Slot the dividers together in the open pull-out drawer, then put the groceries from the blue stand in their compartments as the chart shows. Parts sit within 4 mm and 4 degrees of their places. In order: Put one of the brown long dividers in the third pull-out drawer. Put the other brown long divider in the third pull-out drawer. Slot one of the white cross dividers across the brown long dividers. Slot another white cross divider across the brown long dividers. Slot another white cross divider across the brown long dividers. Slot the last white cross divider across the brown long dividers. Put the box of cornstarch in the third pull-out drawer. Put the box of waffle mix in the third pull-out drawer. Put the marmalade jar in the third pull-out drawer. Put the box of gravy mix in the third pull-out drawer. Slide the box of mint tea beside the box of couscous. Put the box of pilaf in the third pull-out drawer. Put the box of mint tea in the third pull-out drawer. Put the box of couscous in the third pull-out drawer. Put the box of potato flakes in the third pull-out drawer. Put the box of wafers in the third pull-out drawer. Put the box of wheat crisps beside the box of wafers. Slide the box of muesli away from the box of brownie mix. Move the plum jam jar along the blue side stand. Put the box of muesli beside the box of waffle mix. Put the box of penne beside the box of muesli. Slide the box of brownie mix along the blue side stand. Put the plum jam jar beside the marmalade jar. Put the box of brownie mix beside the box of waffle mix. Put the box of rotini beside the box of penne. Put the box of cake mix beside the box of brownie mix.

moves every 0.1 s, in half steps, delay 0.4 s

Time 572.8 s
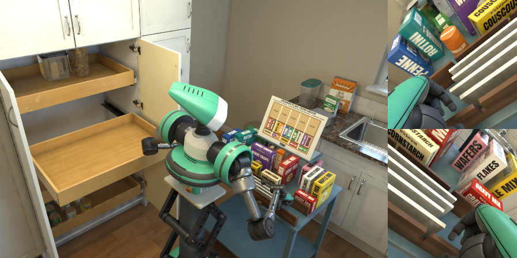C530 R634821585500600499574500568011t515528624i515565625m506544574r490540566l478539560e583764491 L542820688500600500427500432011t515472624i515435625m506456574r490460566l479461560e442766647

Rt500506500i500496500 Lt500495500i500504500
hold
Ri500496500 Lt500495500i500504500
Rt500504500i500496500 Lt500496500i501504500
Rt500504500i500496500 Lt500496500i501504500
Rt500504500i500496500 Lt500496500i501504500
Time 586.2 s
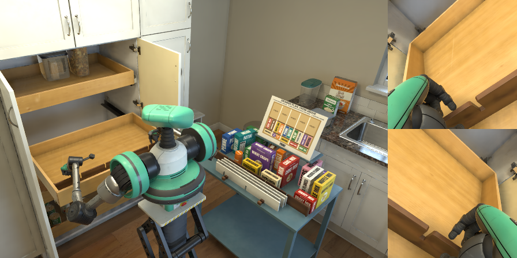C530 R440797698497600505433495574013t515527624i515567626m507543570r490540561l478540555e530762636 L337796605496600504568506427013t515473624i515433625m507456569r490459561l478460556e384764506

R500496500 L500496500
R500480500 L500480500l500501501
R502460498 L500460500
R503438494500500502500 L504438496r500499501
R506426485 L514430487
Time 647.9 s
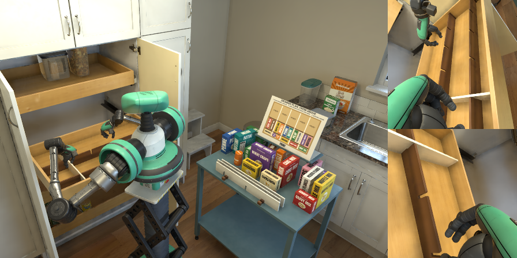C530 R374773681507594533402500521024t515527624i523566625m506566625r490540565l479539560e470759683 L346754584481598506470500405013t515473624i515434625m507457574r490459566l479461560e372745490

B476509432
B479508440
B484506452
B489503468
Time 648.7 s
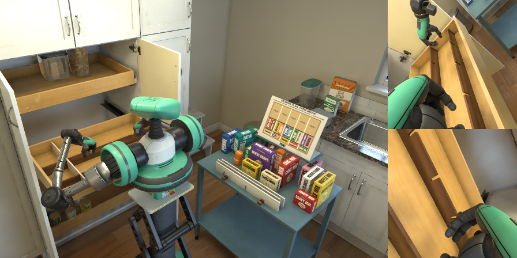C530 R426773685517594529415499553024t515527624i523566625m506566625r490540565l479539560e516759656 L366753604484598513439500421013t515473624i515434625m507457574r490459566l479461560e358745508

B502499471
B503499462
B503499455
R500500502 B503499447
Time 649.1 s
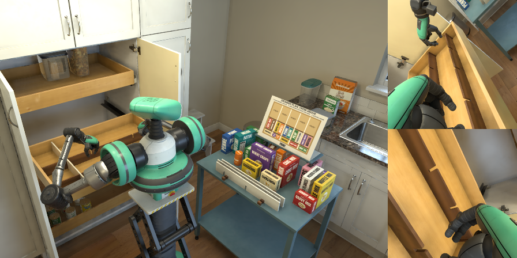C530 R431773686519594528417500556024t515527624i523566625m506566625r490540565l479539560e520759653 L368754607484598513436500423013t515473624i515434625m507457574r490459566l479461559e356745511

B504499440
B505499433
B505498427
B505498422
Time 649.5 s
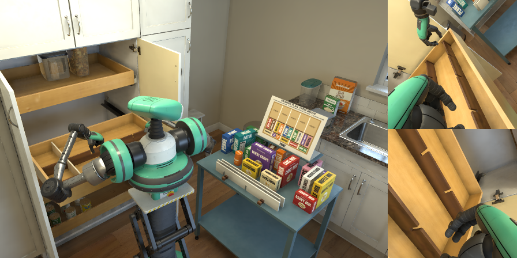C530 R444773690522594526424500565024t515527624i523566625m506566625r490540565l479539560e529759647 L373753617486598515429500430013t515473624i515434625m507457574r490459566l479461560e351745523

B505498419
B505498416
B505498413
B506498412
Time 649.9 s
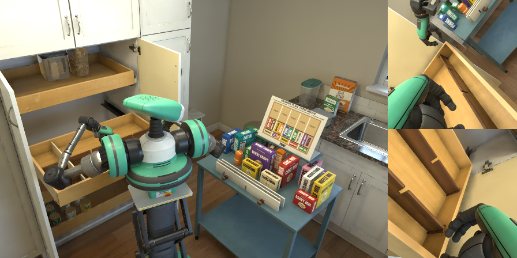C530 R468773693526594522437500578024t515527624i523566625m506566625r490540565l479539560e543759636 L385754635489598517417500445013t515473624i515434625m507457574r490459566l479461559e346745546

B506498412
B505498413
B505498414
B505498417
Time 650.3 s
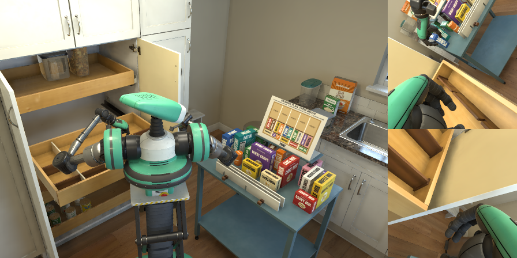C530 R498773691530594515457500590024t515527624i523566625m506566625r490540565l479539560e558759617 L404754654493598519406500466013t515473624i515434625m507457574r490459566l479461559e345745577

B505498420
B505498425
B505498430
B504498435
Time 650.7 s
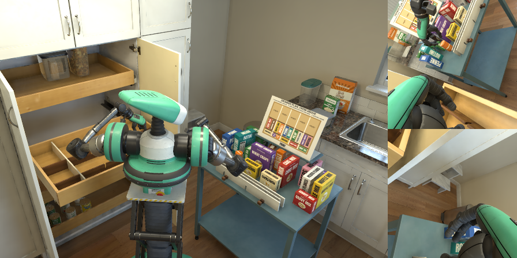C530 R529773681533594507481500598024t515527624i523566625m506566625r490540565l479539560e569759594 L428754668498598520400500490013t515473624i515434625m507457574r490459566l479461559e352745608

B504499442
B503499449
B503499457
B502499465
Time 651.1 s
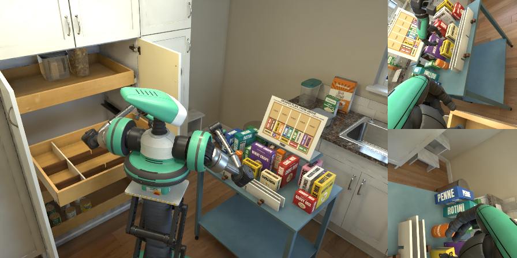C530 R553773666534594500502500600024t515527624i523566625m506566625r490540565l479539560e573759573 L452754675503598520401500512013t515473624i515434625m507457574r490459566l479461560e365745633

B502500474
B501500483
B501500492
hold
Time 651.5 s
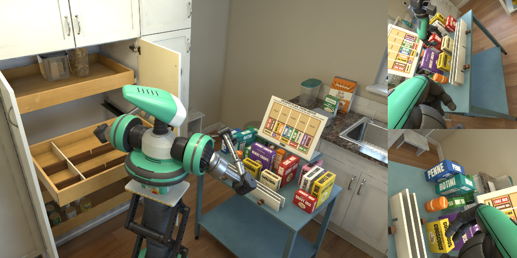C530 R567773652533594494517500599024t515527624i523566625m506566625r490540565l479539560e573759557 L469754677506598520404500527013t515473624i515434625m507457574r490459566l479461560e376745648

hold
R516516502500510500500t500502500m500499500
R534536504500520500500t500505500i500497500m500496500
R549554508500528500500
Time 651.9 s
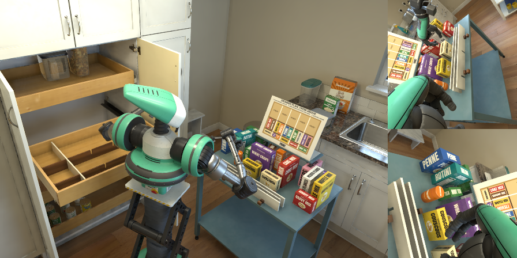C530 R572773647533594493523500597024t515527624i523566625m506566625r490540565l479539560e572759552 L475754677507598520405500532013t515473624i515434625m507457574r490459566l479461560e381745654

R559560509500534500500i500497500
R563566509500536500500t501504499i500499500
R563568509500536498500t501510497i500497499m500496498r500500498l500500498
R563568509500536498500t500501500i500501500m501500500r500500501l501500500
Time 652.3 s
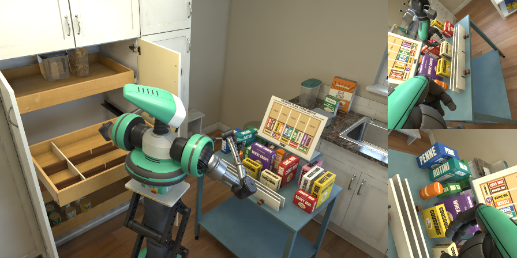C530 R575776648532594490529500596021t515529624i523565625m506565625r490540565l479539560e572760552 L475754677507598520405500532013t515473624i515434625m507457574r490459566l479461559e381745654

R563566509500538498500t500504499i500498500m500498499r499500500l500500499
R561568509502536498500t501507498i499496499m500496499r500500498l500500497
R553570508502530498500t500495501i500499501m500501501r500500501l500500501
R536564506500520500500l500500501
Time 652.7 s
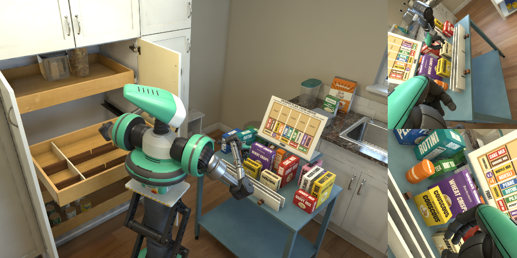C530 R587790649529594482551500586012t515535623i523562625m506561625r490540565l479539559e569762554 L475754677507598520405500532013t515473624i515434625m507457574r490459566l479461559e381745653

R516552504500510500500t499492502r500500502
R506530501
hold
hold
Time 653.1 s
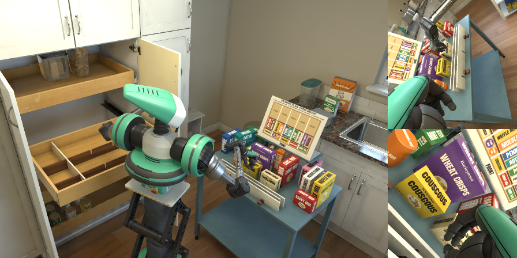C530 R599804650524594476570500571004t516540622i523559624m506559624r490540564l479539558e565765560 L475754677507598520405500532013t515473624i515434625m507457574r490459566l479461560e381745653

hold
R500518500500500498500
R500536498
R500544498
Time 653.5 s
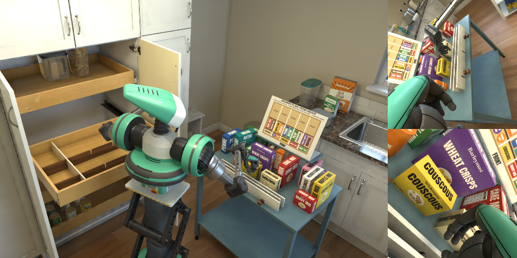C530 R601811651523594475573500568015t515532624i523561626m506562625r490540566l478539559e564766561 L475754677507598520405500532013t515473624i515434625m507457574r490459566l479461560e381745653

R500540500
R500536500
R500532500
R500518500
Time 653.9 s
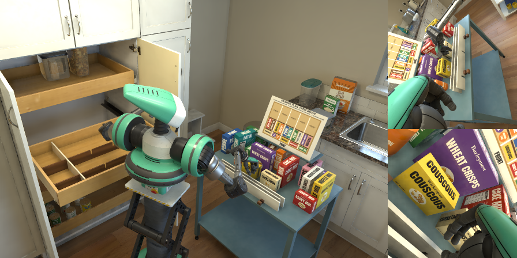C530 R601815650524594475573500568015t515532624i523561626m506562625r490540566l478539559e563767561 L475754677507598520405500532013t515473624i515434625m507457574r490459566l479461559e381745653

hold
hold
Rt500503500i500496500m500497500
Rt500505500i500494500m500495500
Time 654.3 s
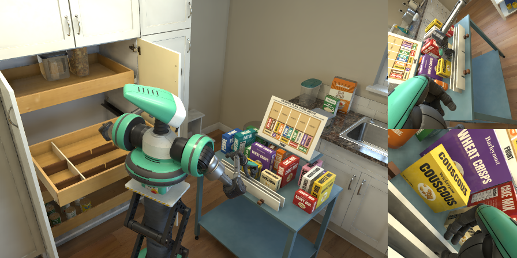C530 R602823650524594475573500568015t515532624i523561626m506562625r490540566l478539559e561768562 L475754677507598520405500532013t515473624i515434625m507457574r490459566l479461560e381745653

Rt500505500i500494500m500495500
Rt500499500i500493500m500495500
Rt500498500m500495500
Ri500499499m500494500
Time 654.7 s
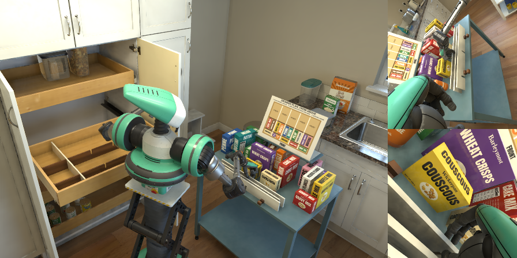C530 R601823650524594475573499568013t515533624i523561626m506561625r490540566l478539559e561768562 L475754677507598520405500532013t515473624i515434625m507457574r490459566l479461559e381745653

Rt501507498i499496498m500499499
Rt501515496i499494498m499498498r500501498l501500498
Rt502520493i498491497m499495496r500500497
Rm499493496r500500497l501500497
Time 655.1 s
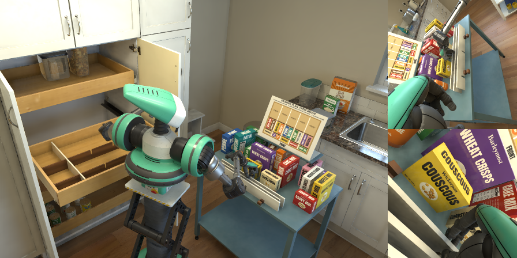C530 R601823650524594475573499568007t515533625i524554627m507555626r490540566l478539559e561768562 L475754677507598520405500532013t515473624i515434625m507457574r490459566l479461560e381745653

Ri497489496m500492496r500500497
Rr500500497l500500498
Rr500500497l500500498
Rr500500497l500501498
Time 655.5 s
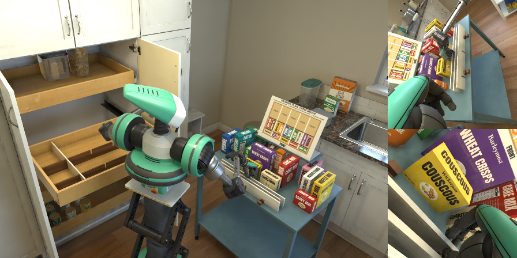C530 R602823650524594475573499568004t515535624i524553626m506554625r490540564l479539558e561768562 L475754677507598520405500532013t515473624i515434625m507457574r490459566l479461560e381745653

hold
Rr500501497l500501498
hold
hold
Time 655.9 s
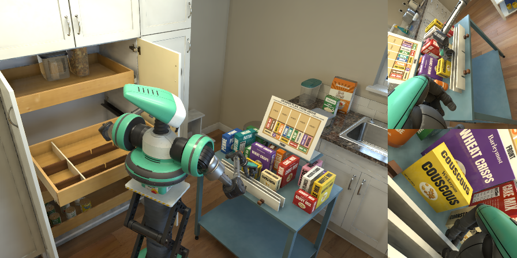C530 R602823650524594475573499568003t515535624i524553626m507554625r491540560l479540554e561768562 L475754677507598520405500532013t515473624i515434625m507457574r490459566l479461560e381745653

R500496500r499501499l500501499
R500478500
R500454500
R500426498t501518494r500501499l500500499e521484494
R494406499500498500500e525480495
R482398502500490500500
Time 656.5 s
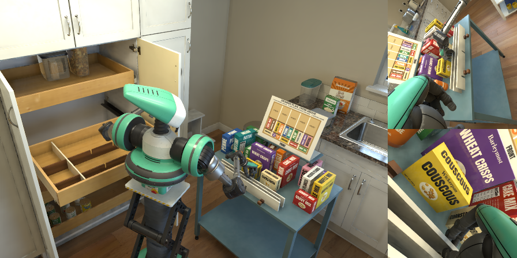C530 R602823650524594475573499568003t515535624i524553626m507554625r490541557l478541552e561768562 L475754677507598520405500532013t515473624i515434625m507457574r490459566l479461559e381745653

R465402504500482500500
R449424506502472500500
R435444508502466500500
R428458510500462500500
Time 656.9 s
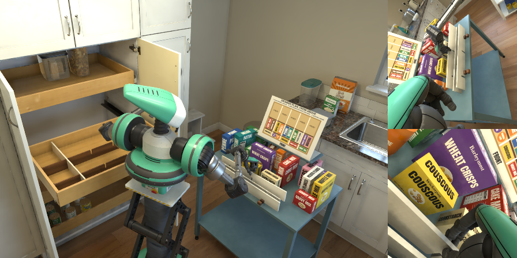C530 R601810650524594475573499568003t515536624i524553626m507554625r490542556l478542551e564766561 L475754677507598520405500532013t515473624i515434625m507457574r490459566l479461560e381745654

R426460510500460500500
R426462510502460500500
R426462510502462500500
R426462510502462500500
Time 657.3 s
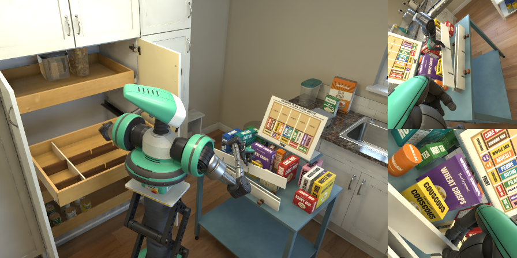C530 R592794652528594481560498580003t515536624i524553626m507554625r490542556l478542551e567764558 L475754677507598520405500532013t515473624i515434625m507457574r490459566l479461560e381745654

R428460510502460500500e510490501
R428462510502460500500
R428460510502460500500
R427462508500460500500
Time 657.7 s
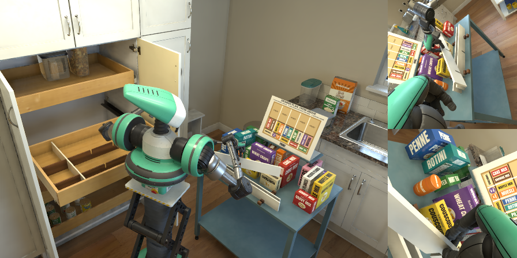C530 R577786654533594491536497593003t515536624i524553626m507554625r490542556l478542551e568763556 L475754677507598520405500532013t515473624i515434625m507457574r490459566l479461559e381745654

R429462508502462500500
R431462508502462500500
R433464508502464500500
R445470508500470500500
